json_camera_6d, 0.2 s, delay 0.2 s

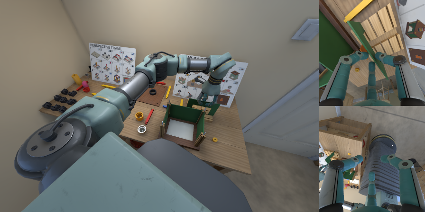R 528 228 169, -23 48 84, -58 63 -52, 49, tips 0 -33 147, 28 16 147, -28 16 146. L 265 -22 627, 0 64 77, 28 -74 62, 20, tips 0 18 146, 15 -9 147, -16 -9 146. Base. Head 35 50. Camera 599, 0 -64 -77
{"right": {"position": [0.528, 0.228, 0.169], "rotation": [0.783, 0.607, -0.131, -0.576, 0.630, -0.522], "gripper": 0.049, "thumb": [0.000, -0.033, 0.147], "index": [0.028, 0.016, 0.147], "middle": [-0.028, 0.016, 0.146]}, "left": {"position": [0.265, -0.022, 0.627], "rotation": [-0.960, -0.214, 0.183, 0.281, -0.735, 0.616], "gripper": 0.020, "thumb": [0.000, 0.018, 0.146], "index": [0.015, -0.009, 0.147], "middle": [-0.016, -0.009, 0.146]}, "base": [0.000, 0.000, 0.000], "head": [0.611, 0.874]}

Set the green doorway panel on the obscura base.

{"right": {"position": [0.528, 0.228, 0.169], "rotation": [0.783, 0.607, -0.131, -0.576, 0.630, -0.522], "gripper": 0.049, "thumb": [0.000, -0.032, 0.147], "index": [0.028, 0.016, 0.147], "middle": [-0.028, 0.016, 0.146]}, "left": {"position": [0.266, -0.022, 0.628], "rotation": [-0.960, -0.213, 0.184, 0.281, -0.736, 0.616], "gripper": 0.012, "thumb": [0.000, 0.013, 0.146], "index": [0.011, -0.006, 0.147], "middle": [-0.012, -0.007, 0.146]}, "base": [0.000, 0.000, 0.000], "head": [0.611, 0.874]}
